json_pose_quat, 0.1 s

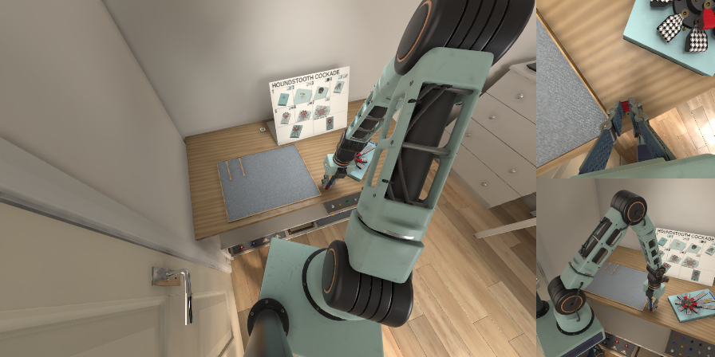R 431 -25 26, 0 0 -100, 26 -97 0, 15. Base. Camera -14 150 730, 50 11 -86, 22 -98 0
{"arm": {"position": [0.431, -0.025, 0.026], "rotation": [0.000, 0.992, 0.129, -0.001], "gripper": 0.015}, "base": [0.000, 0.000, 0.000]}

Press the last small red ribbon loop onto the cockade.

{"arm": {"position": [0.430, -0.026, 0.038], "gripper": 0.000}}
